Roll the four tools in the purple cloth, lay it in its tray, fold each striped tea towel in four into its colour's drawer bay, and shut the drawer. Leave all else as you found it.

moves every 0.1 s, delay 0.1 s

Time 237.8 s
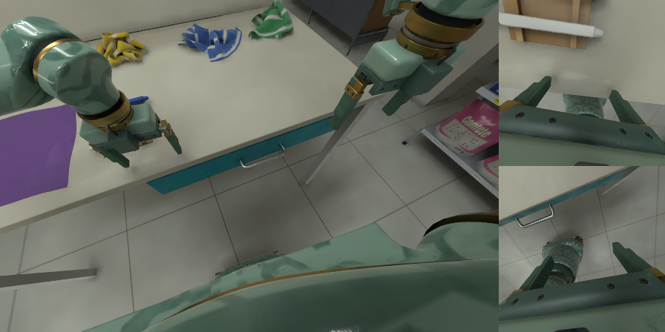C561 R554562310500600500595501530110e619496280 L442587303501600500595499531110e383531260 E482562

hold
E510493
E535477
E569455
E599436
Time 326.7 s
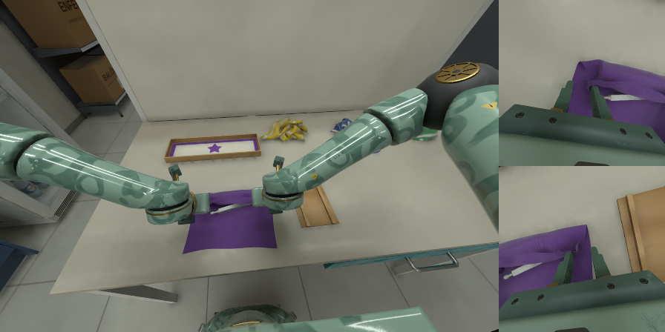C548 R515620319496592540600500510033e575530311 L458620313496592539599500510033e400532290 E494549

R502489493495500499500 L498489493495500500500
R501490492494500499500 L498491491494500500500
R500492489493500499500 L498492490493500499500
R500493485492500499500 L499493487492500499500
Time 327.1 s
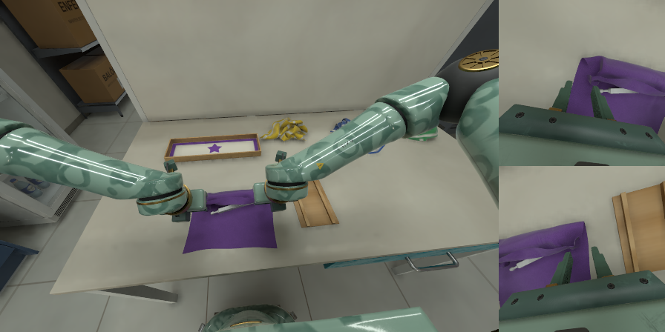C548 R516616317497594533600500510036e578527310 L457616310497595532599500510036e397528288 E494549

R500493483491500499500 L500494485491500499500
R500494481490500499500 L500494483490500499500
R500494479489501499500 L500494482489500499500
R500495479489501499500 L500495482489500499500
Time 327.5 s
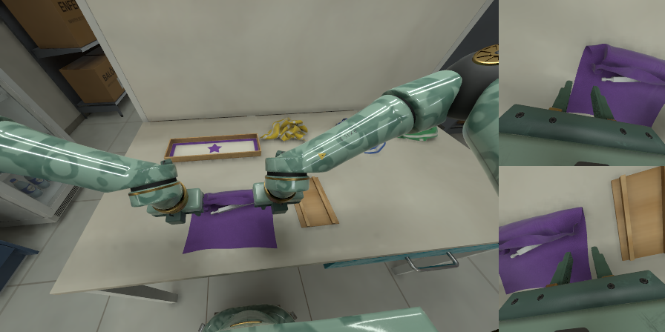C548 R515613310498598520600500510036e579525309 L457613304498598520599500510036e394526286 E494549

R500495481490500499500 L500495483490500499500
R500496483491500499500 L500496485491500499500
R499496484492500499500 L500497487493500499500
R499498488494500499500 L500498491495500500500
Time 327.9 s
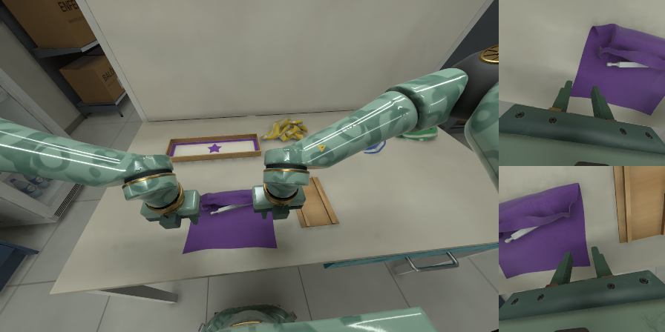C548 R515611302500600506600500509036e580525309 L457611297500600506599500510036e393525284 E494549

R500499492 L500499494496500500500
R500499496498500500500 L500499497
hold
hold
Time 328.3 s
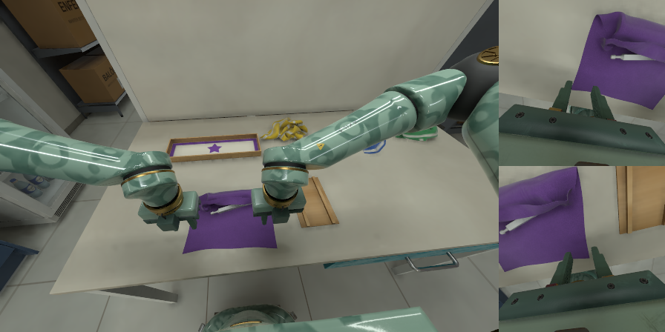C548 R515610298500600500600500509036e580526309 L457610294500600500599500510036e392525284 E494549

hold
R498500501501503500503 L499500499
R495501501501507500496 L498499499
R492502502501510500500 L497499498
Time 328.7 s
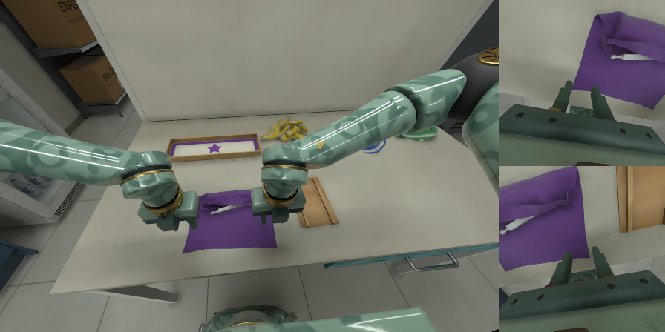C548 R515610298500600500600500506035e579526310 L457610294500600500599500510036e392525284 E494549

R491502503501512501500 L497500498
R491502503501514501500 L496500498
R490502502501515501495 L496499497e498496497
R488502503501516500500 L495499497
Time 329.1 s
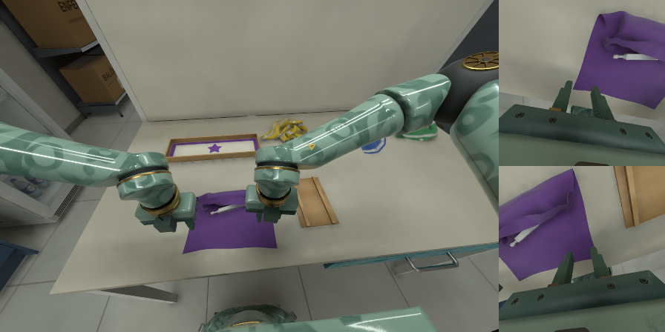C548 R511611299500600501600500490032e577528310 L456610293500600500599500510036e391525283 E494549

R487502503501517500497 L495499497
R487503504501519501500 L494499497
R488503504501519501497 L494499497
R487503504502519501500 L494499497
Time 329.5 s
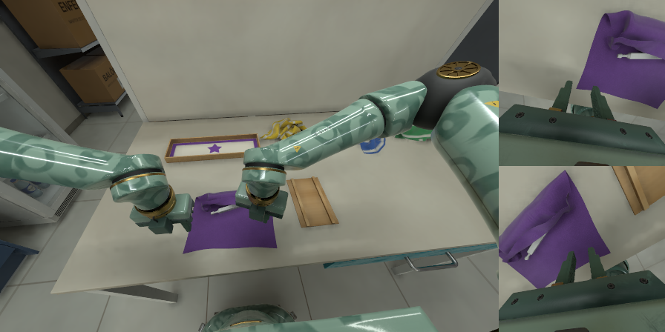C548 R506613301500600502594501465024e572531312 L453610292500600500599500510036e389524281 E494549

R486504503502519501497 L494499497
R487503503501519502500 L494499496
R487503504501519502497 L494499496
R488504504501519501500 L494499496
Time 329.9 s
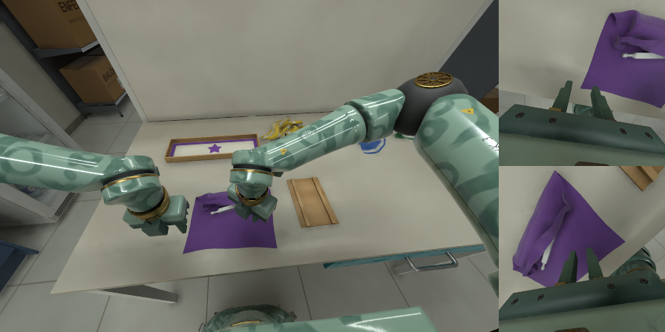C548 R500614303499600504580503440018e567535313 L451610291500600500599500510036e387524279 E494549

R488504504502518501500 L494499496
R489504504502517502500 L493499496
R491504503501516502497 L494499497
R493504503501514501507 L494499497
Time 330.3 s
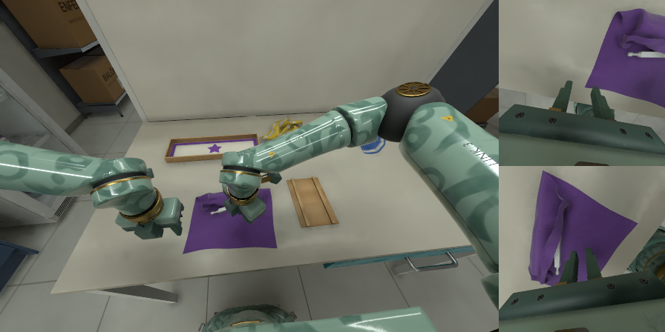C548 R495616304499600506561506421015e563539313 L448610290500600500599500510036e384524276 E494549

R494505502501513501500 L494499498
R495505502501512501500 L495499498
R496505502501511501500 L496499497
R497506502501511501500 L496499497
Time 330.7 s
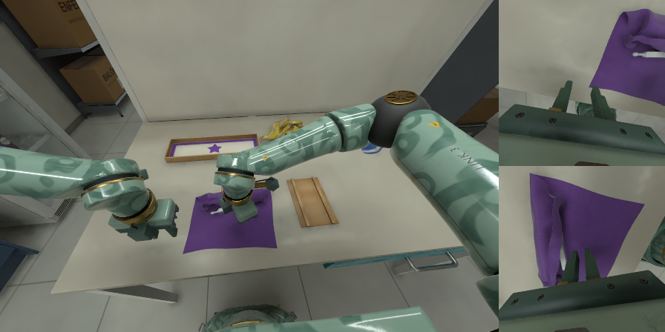C548 R492619306499600508542508410012e561543313 L445610289500600500599500510036e382524274 E494549

R496508503501511501503 L496499498
R496509503501511501500 L497499498
R497509501501511502494 L498500498
R498508501502510502500 L498500498
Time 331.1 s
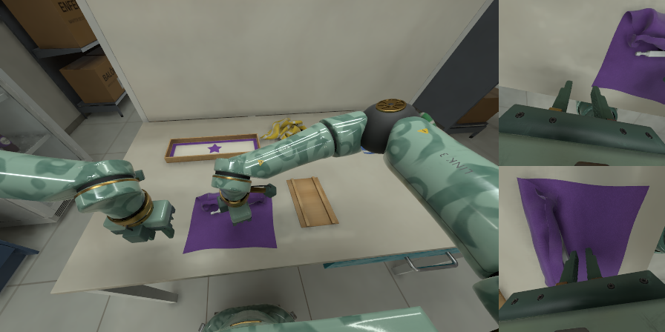C548 R491622307499600509528509405015e559546313 L444610288500600500599500510036e380524272 E494549

R498508502501509501500
R498507502501508501500
R498506500501507501500
R499505500501505500500
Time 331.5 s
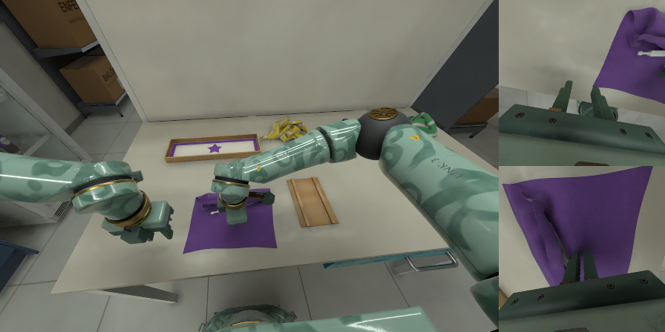C548 R489626308498599511513511402008e559550312 L443610288500600500599500510036e380524272 E494549

R499503500500503500500
hold
hold
hold
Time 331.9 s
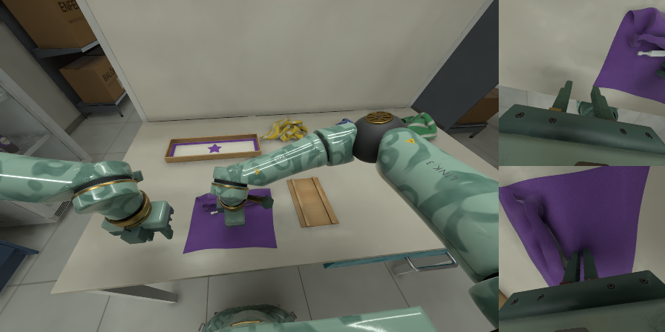C548 R489627308499599511509511401008e558551312 L443610288500600500599500510036e380524272 E494549

hold
R500501500
R500502500
R500502500
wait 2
R500502500500500500505
R500502501
